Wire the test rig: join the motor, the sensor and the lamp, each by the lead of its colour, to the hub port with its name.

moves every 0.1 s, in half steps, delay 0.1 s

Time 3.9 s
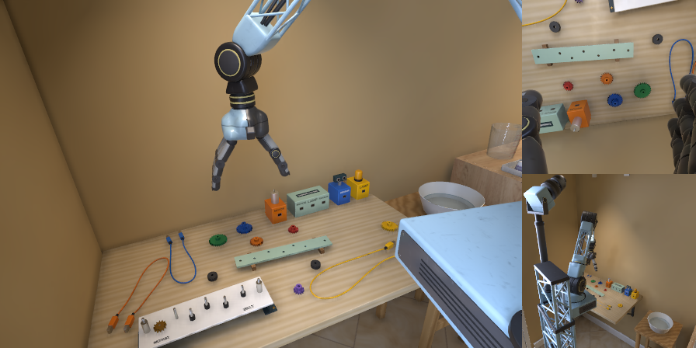C525 R488584425501600500401500486152t500408676i530590678m500590678r470590678e568442384

hold
Ri500503499r500503499
Ri500513494r500513494
Ri500520490r500520490
Ri500528482r500528482
Ri500522485r500522485
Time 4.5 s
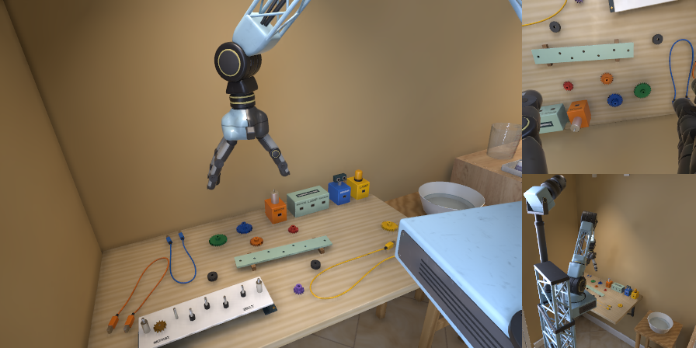C525 R488584425501600500401500486152t500408676i530605671m500590678r470605671e568442384

Ri500515489r500515489
Ri500507494r500507494
hold
hold
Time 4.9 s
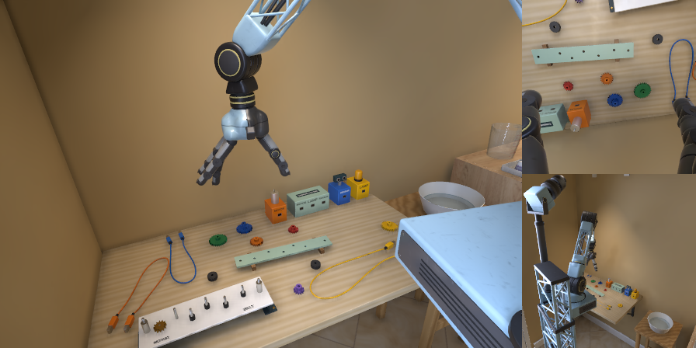C525 R488584425501600500401500486152t500407676i530623659m500590678r470623659e568442384

R489504492500512500500t500504500m500497500
R472510482500530500500t500507500m500493500
R457514474502544500500t500510500m500490500
R452516471502550500500t500511500m500490500
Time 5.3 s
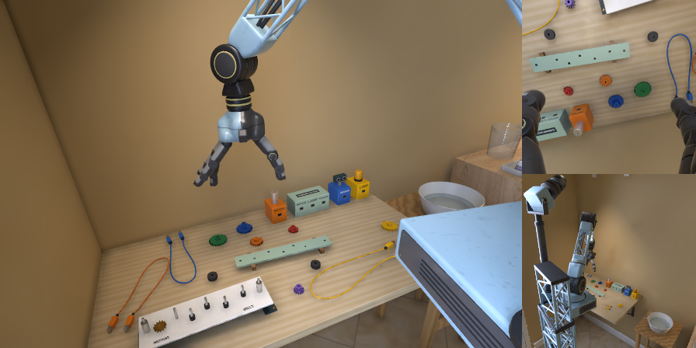C525 R484585423501600500400501499149t500413676i530620661m500585679r470620661e566443383

R450516469502550500500t500510499m500490499
R450516471502550500500t500508499m500490499
R452518471502550500500t500506499m500489499
R452518471502550500500t500506500m500489500
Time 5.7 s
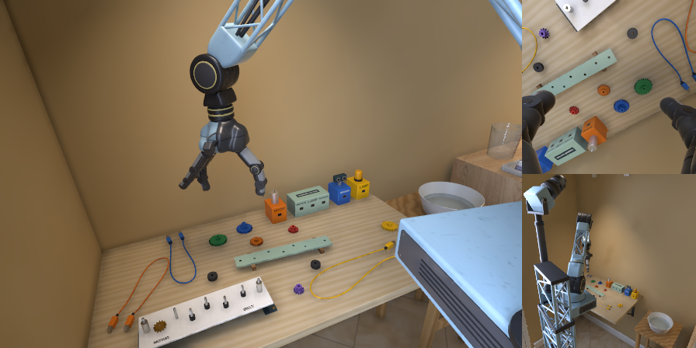C525 R474589417501600501406501534124t500424676i530620661m500571678r470620661e556446379

R454518469502548500500t500507500m500489500
R452518469502548500500t500508500m500489500
R454520469500548500500t500508500m500489500
R454520469500548500500t500509500m500489500
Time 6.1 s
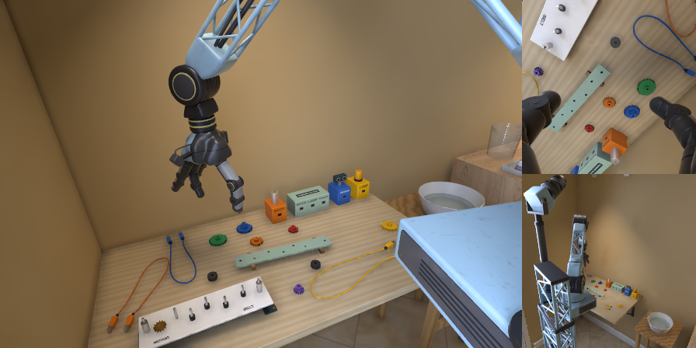C525 R465592411502600501423501564104t500431676i530620661m500558678r470620661e547449374

R454522471500548500500t500509500m500488500
R452522469502548500500t500509500m500488500
R454524469502546500500t500509500m500488500
R454524469500546500500t500509500m500488500
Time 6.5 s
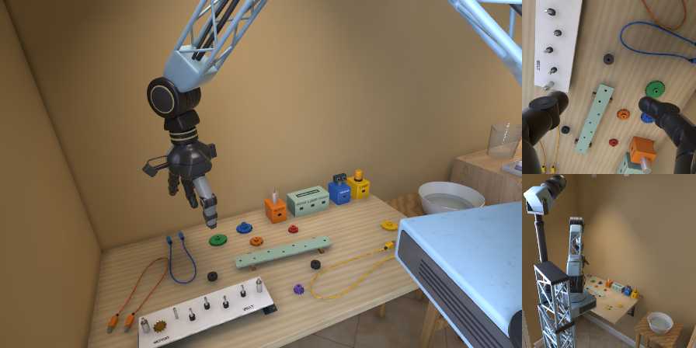C525 R455597405503600501449501586081t500440676i530620661m500545678r470620661e538454370

R456524471500546500500t500509500m500488500
R456524471500546500500t500509500m500488500
R458524470500544498500t500510500m500489500
R458524470500544498500t500512500m500490500
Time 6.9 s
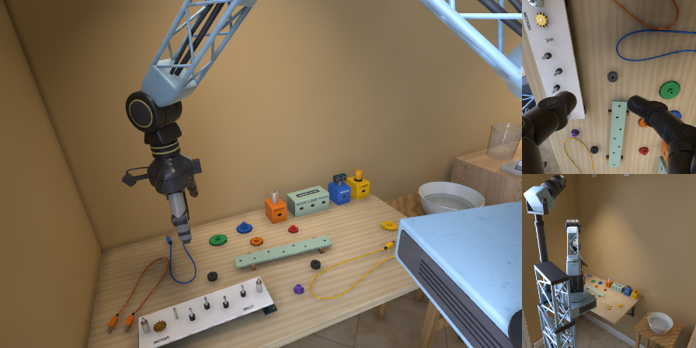C525 R446602399504600500480501598057t500450676i530620661m500531678r470620661e529460365

R456524471500544500500t500512500m500496500
R456524471502546500500t500512500m500496500
R458526472500544500500t500512500
R458526472500544500500t500512500
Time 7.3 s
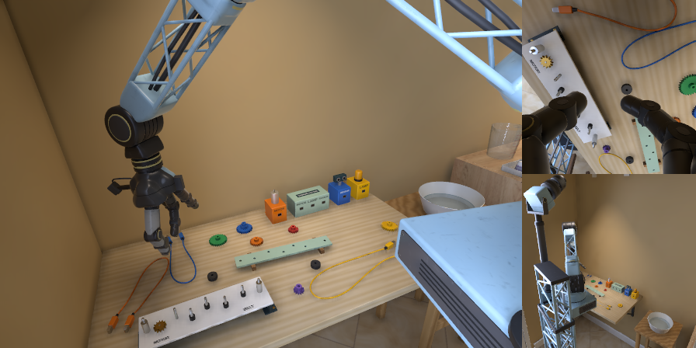C525 R438607393505600499511500599037t500463676i530620661m500524678r470620661e521467359

R459528474500542500500t500503499m500496499
R462528472500540500500t500510497i500502499m500484495r500502499
R464528473500538500500t500503500i500504496m500501501r500504496
R467530477500536500500t500504500i500504496m500504501r500504496
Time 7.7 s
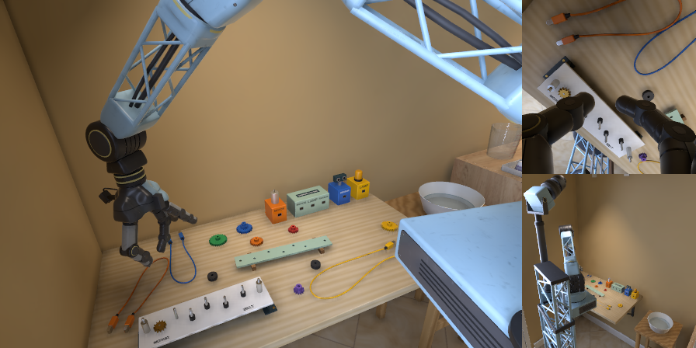C525 R429612387506600497539500592019t500472675i530621660m500515676r470621660e513474354

R469532477500534500500i500503497m500504501r500503497
R471534478500532500500m500504501
R473534480500530500500
R477534480500526500500
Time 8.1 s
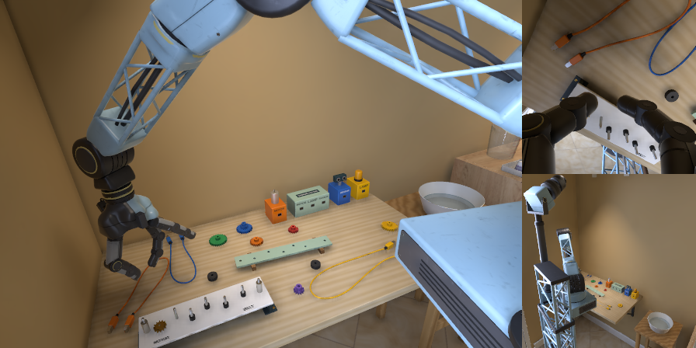C525 R423619383506600496560500580023t500475675i530624657m500520678r470624657e508482351

R480534483500524502500
R482536483500522502500
R482536483500522502500
R482536485500522500500
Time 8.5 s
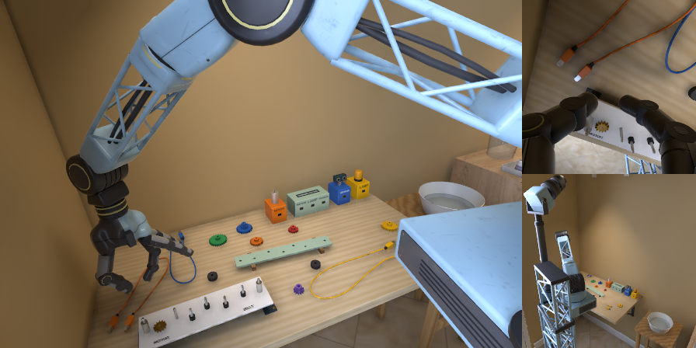C525 R419626380505600495573500569024t500475675i530624657m500522678r470624657e503488348

R482534485500522500500
R482536485500520500500
R486526488500516500500
R495514493
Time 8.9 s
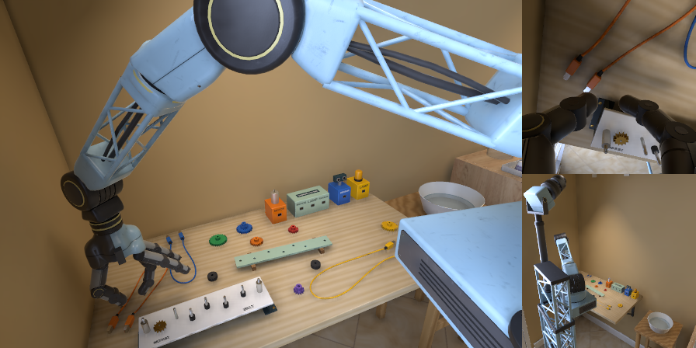C525 R415633377504600494582500557024t500475675i530624657m500522678r470624657e500495346

R500500500500502502500
hold
hold
R493518491504500501500
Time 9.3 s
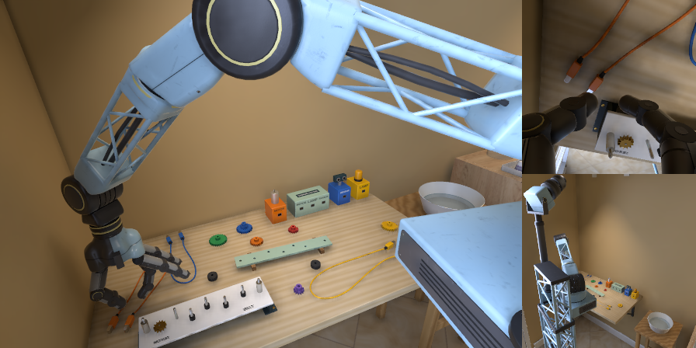C525 R415634376504600494583500555024t500475675i530624657m500522678r470624657e499496345

R486536484508500503500
R483548479510500503500
R486546484510500503500
R491538491
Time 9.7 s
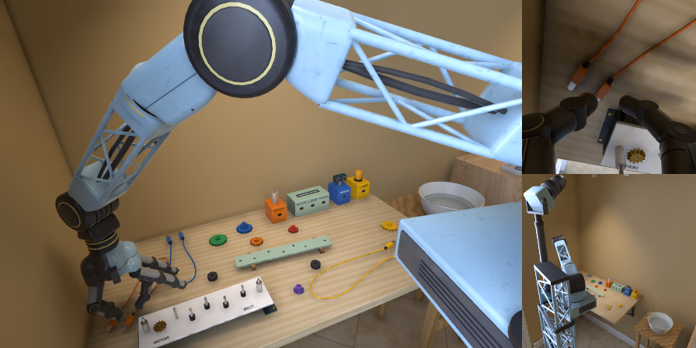C525 R412641373503600499583499555024t500475675i530624657m500522678r470624657e497500342

R497532495504500503500
R498526500
R502522498
R502514500
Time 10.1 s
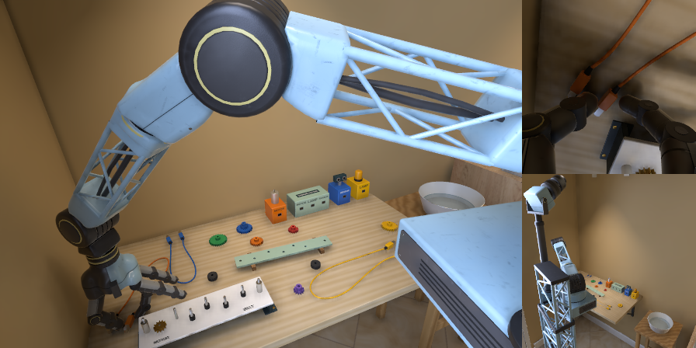C525 R411648373501600501583498555024t500475675i530624657m500522678r470624657e495505340

Rt500500501
hold
hold
R502506500t500501501m500496500
Rt500504501m500495500
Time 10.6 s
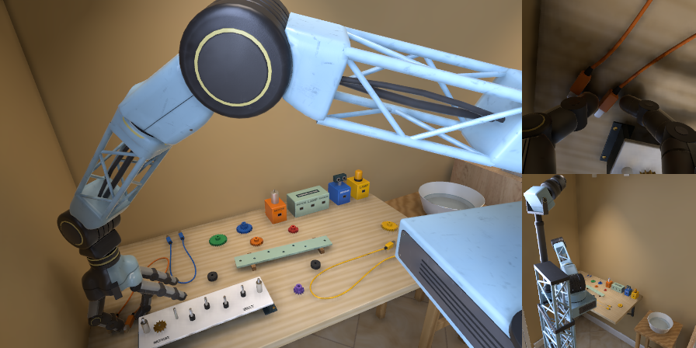C525 R411648373501600501583499555024t500476675i530624657m500523678r470624657e495506340

Rm500495500
Rt500505500m500495500
Rt500505500m500495500
Rt500506500m500495500
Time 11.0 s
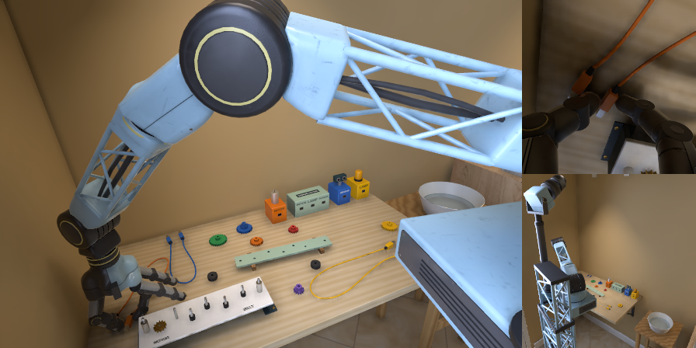C525 R411648372500600501583499555016t500478676i530624657m500517678r470624657e495505340

Rm500494500
Rt500503499m500495498
Rt500508496i500495505m500489494r500495505
Rt500513494i500493506m500482491r500493506
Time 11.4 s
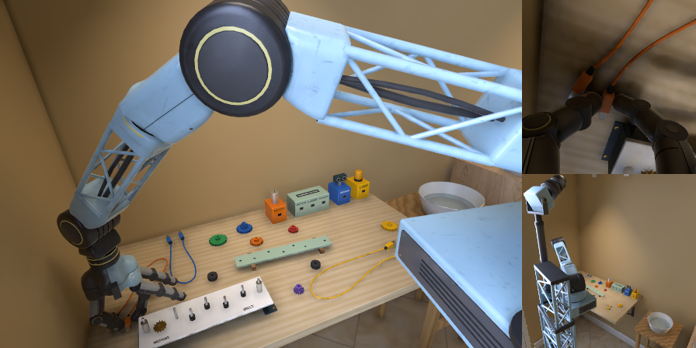C525 R411648372500600501583500555011t500479677i530624657m500513678r470624657e495505340

Rt500514494i500493506m500482492r500493506
Ri500490508r500490508
Ri500493505r500493505
hold
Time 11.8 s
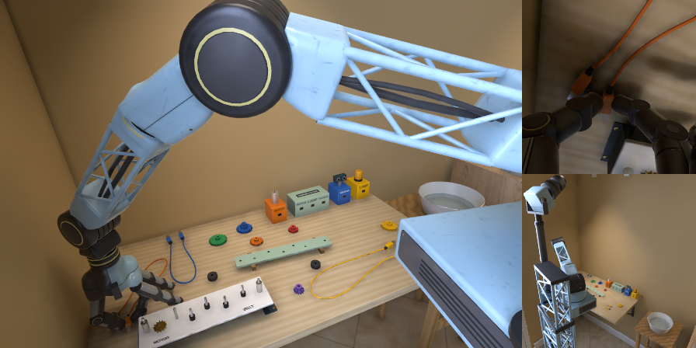C525 R411648372500600501583499555008t500481675i530613667m500512677r470613667e495505340

R505498505i500497502r500497502
R508482513
R510474526500504498500
R515474537501508496500
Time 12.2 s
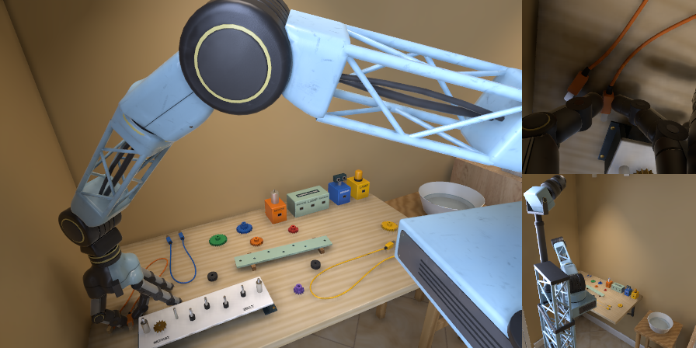C525 R412646374501600501583499555008t500481675i530606672m500512677r470606672e495505340

R518490543503512496500
R518502545503514496500
R517512539502512498500
R510520528500506498500
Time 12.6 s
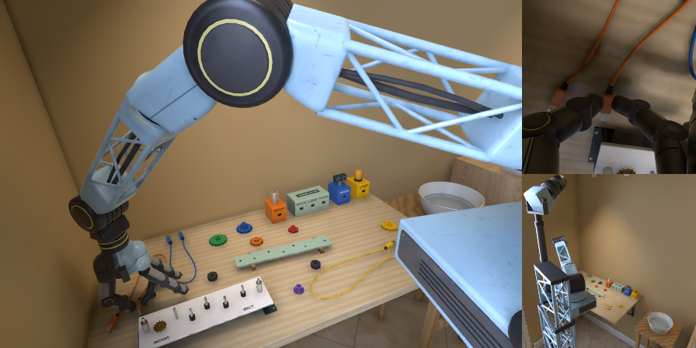C525 R415645382503600502588496548008t500481675i530606672m500512677r470606672e496503343

R506522513
hold
hold
hold
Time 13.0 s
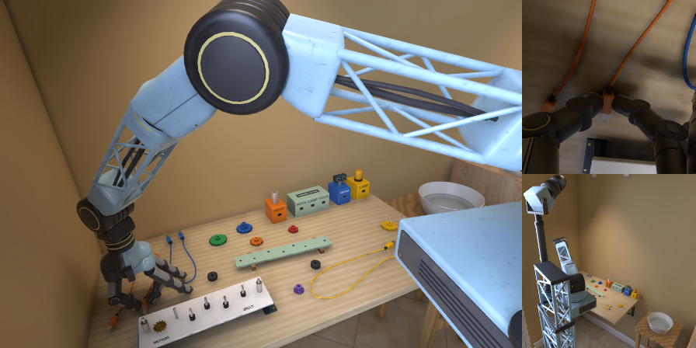C525 R416648385504600502588496547008t500482675i530606672m500512677r470606672e495506345

hold
Rt500509497i500501499m500486494r500501499
Rt500503499i500501500m500495498r500501500
Rt500499500i500501500m500501500r500501500
hold
Rt500499500
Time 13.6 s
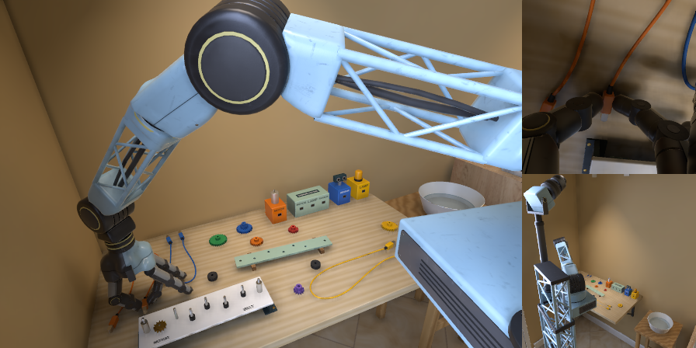C525 R416648385504600502588496547010t500481675i530605672m500514678r470605672e495506345

Rt500499500m500500499
Rt500497500m500502500
Rt500496500
Rm500502500
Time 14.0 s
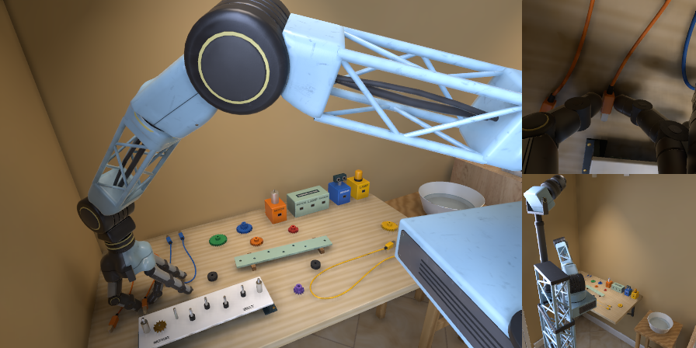C525 R416648385504600502588496547012t500480675i530605672m500515677r470605672e495506345

Rt500497500m500501500
R500498500
R502480502500500502500t500498500
R503462505497500506500t500499500i500503498r500503498
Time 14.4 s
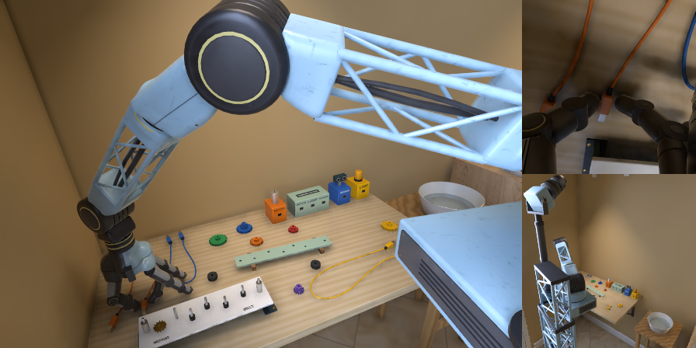C525 R416648385504600502588496547017t500477675i530605672m500517678r470605672e495506345

R509450509491502517500t500501500i500511492m500503500r500511492
R514454514488504525500t500502501
R512470512489504519500i500516488r500516488
Rt500501501
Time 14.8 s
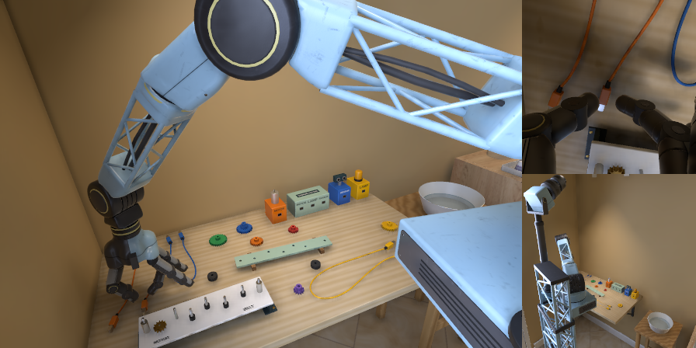C525 R417640386494600498589506546019t500477675i530610669m500519678r470610669e500495350

hold
hold
Ri500504496r500504496
Rm500501500
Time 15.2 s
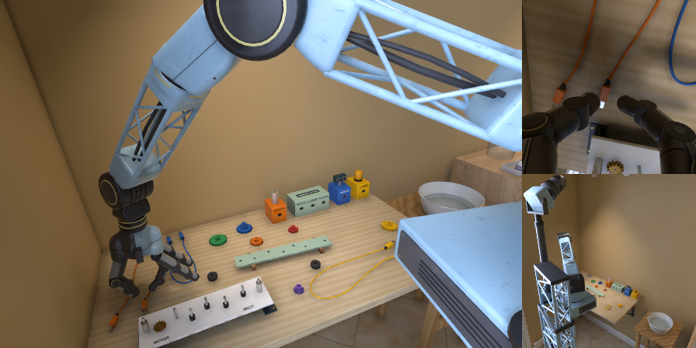C525 R418638387491599495589510545019t500477676i530621660m500520678r470621660e502492352

R502502500500500502500t500502500m500499500
R512516502497502508500t500501500m500500501
R520530503496506512500t500506498i500503497m500491497r500503497
R518534505497506510500t500501500i500505496m500499500r500505496
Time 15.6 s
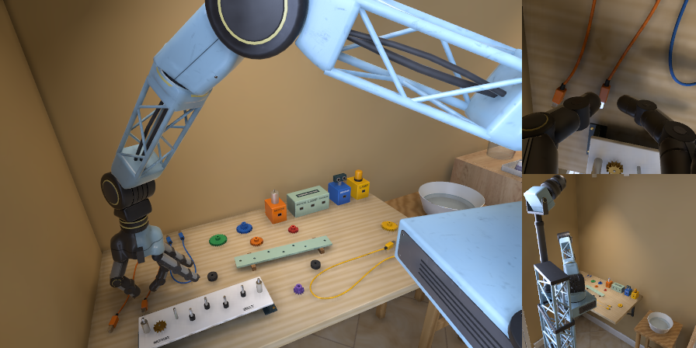C525 R418639387489599494589512544018t500478676i530620661m500520678r470620661e503492354

R508528501t500501500m500498500
R498520498t500508497i500503498m500490496r500503498
R492516497t500500501i500503497m500501501r500503497
R486508496t500503499m500496499
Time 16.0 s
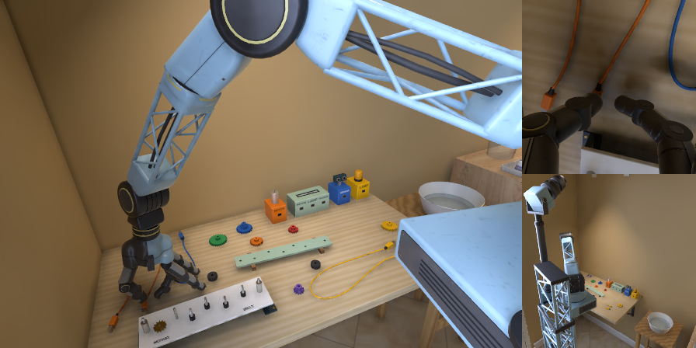C525 R420645387485599493589517542011t500481675i530622659m500515677r470622659e503493357

R484510496t500507498i500497502m500491497r500497502
R480514495501500496500t500496502i500502499m500503501r500502499
R482516495503500492500t500495503
R486518496506500487500t500493503
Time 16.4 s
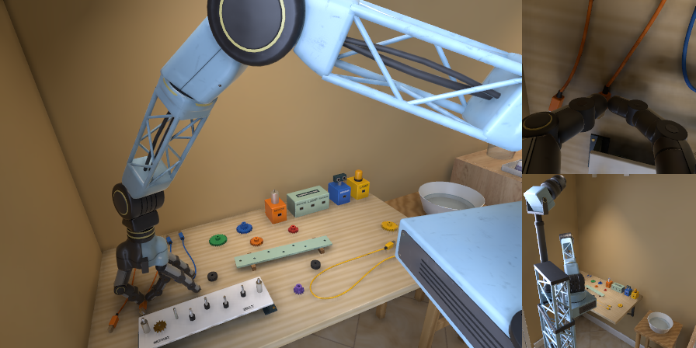C525 R417646386485599493589517542000t500486673i530622659m500508675r470622659e502495357

R487514494509500481500t500495503
R491514495512500475500t500496502
R489508494511500477500t500499501
R492508497508500485500m500501501
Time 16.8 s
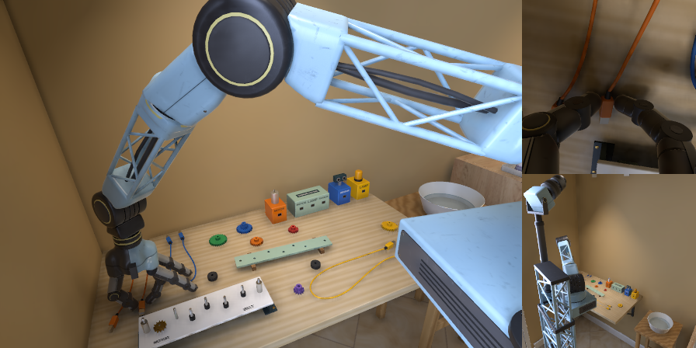C525 R414648386496600498591504542014t500479677i530624657m500516677r470624657e497503349

Rt500499501m500500501
Rt500498501
Rm500498500
Rm500497499
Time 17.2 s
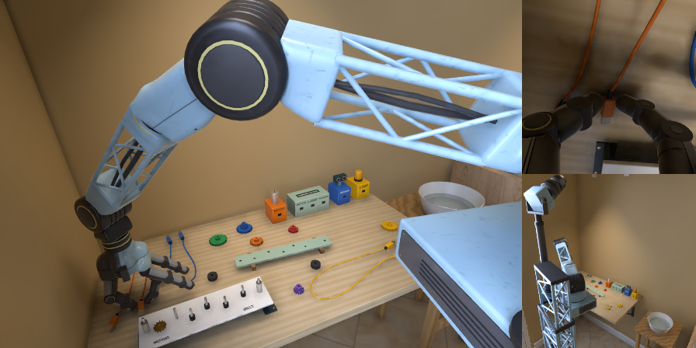C525 R413648385502600501591498542014t500481676i530624657m500518679r470624657e495508345

Rt500508497i500497502m500484494r500497502
Rt500518492i500493506m500471486r500493506
Rt500526488i500493506m500462479r500493506
Rt500525488i500492506m500464480r500492506
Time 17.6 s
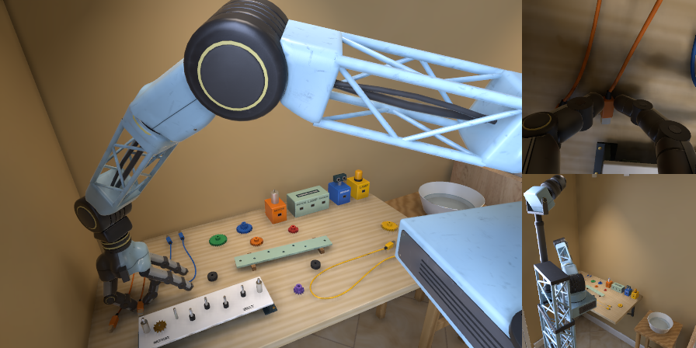C525 R413648385502600501591498542009t500482675i530620660m500515678r470620660e495508345

Ri500492506r500492506
Ri500492506r500492506
R506492503i500492505r500492505
R506464503i500492505r500492505
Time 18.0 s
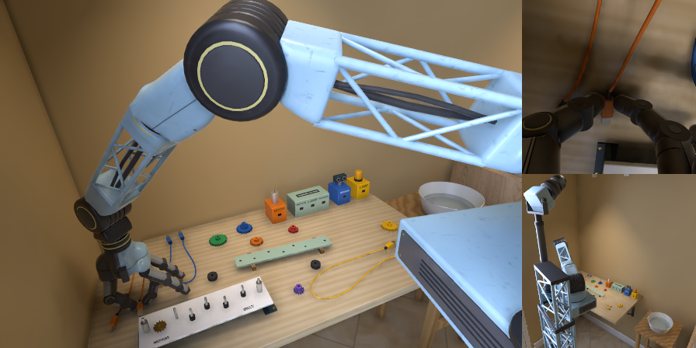C525 R413648385502600501591498542009t500483675i530611667m500515677r470611667e495508345

R502428498500496498500i500492505r500492505
R501394490500490498500i500492505r500492505
R503372482502482498500i500492504r500492504
R506352475503478496500
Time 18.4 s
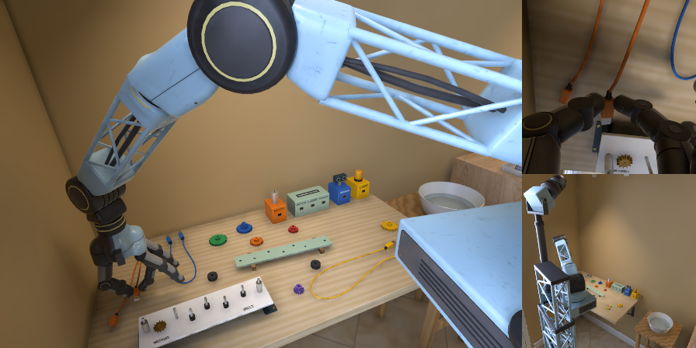C525 R414633384503600501589497546009t500483675i530602673m500515678r470602673e498499344

R507340469501474496500
R506334471501472496500i500497501r500497501
R505334477501470496500
R505332480503470496500
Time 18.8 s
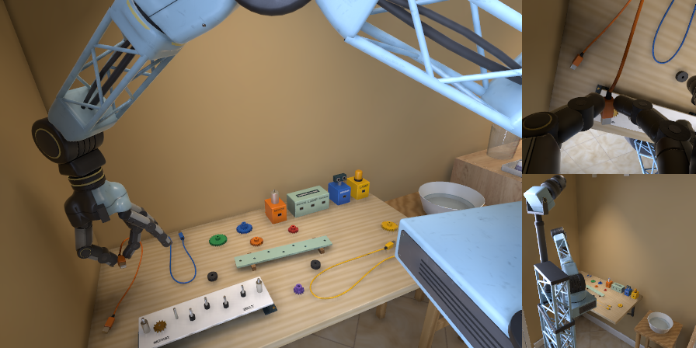C525 R415602379503600503579495561009t500483675i530596676m500515677r470596676e507481339

R504332486503468496500
R503332490501466496500
R501332496501466496500
R502332500503464496500
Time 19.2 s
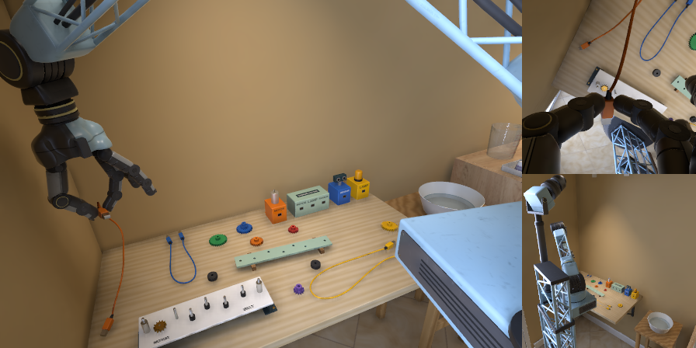C525 R415568376504600505563494577009t500483675i530595676m500515677r470595676e517466337

R504338503502464498500
R508346503502462498500
R515370506503462496500
R525398512503460496500
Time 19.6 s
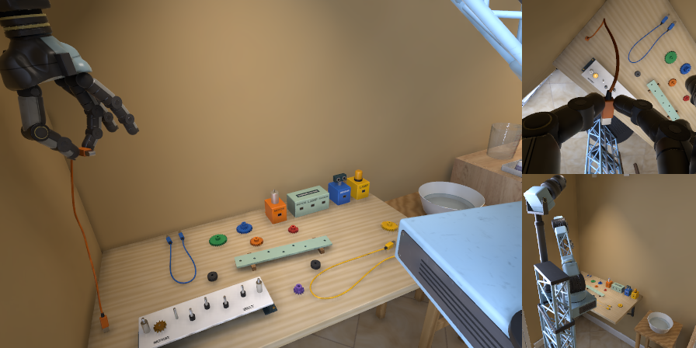C525 R416537376503600508542492591009t500483675i530595676m500515677r470595676e525458339

R540436520503460496500
R557470528502460498500
R577492539502460498500e570444502
R596498548504458499500
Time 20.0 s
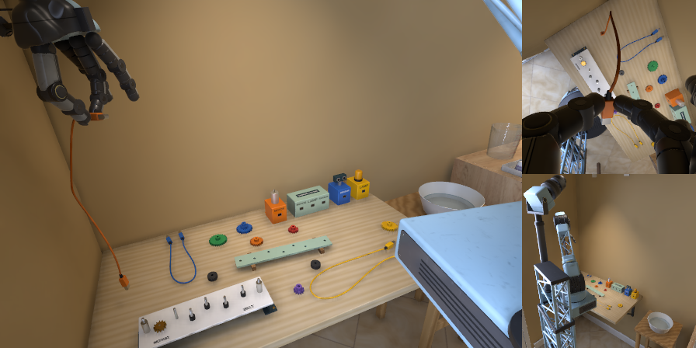C525 R425526381501599510515490598009t500483675i530595676m500515677r470595676e533451341

R615498559504458501500
R628496567504458501500
R636496568502458500500
R634498564502458498500
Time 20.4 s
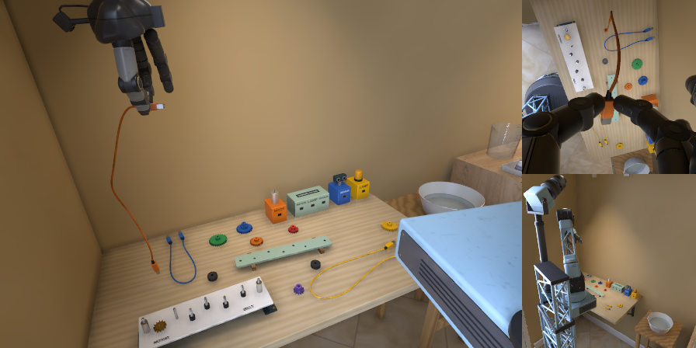C525 R447526393498599513485487598009t500483675i530595676m500515677r470595676e552437342

R634500564504458499500
R640498567504458501500
R648498570504458501500
R652498570504458501500
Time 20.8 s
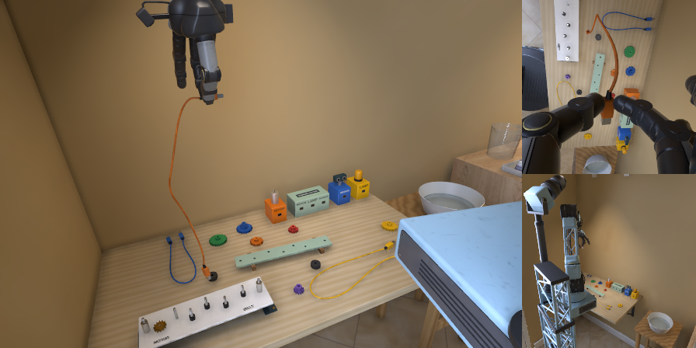C525 R475526406493599513457485589009t500483675i530595676m500515677r470595676e575428344

R649498572504456501500
R649498572502456500500
R651498572502458500500
R651500572502458500500
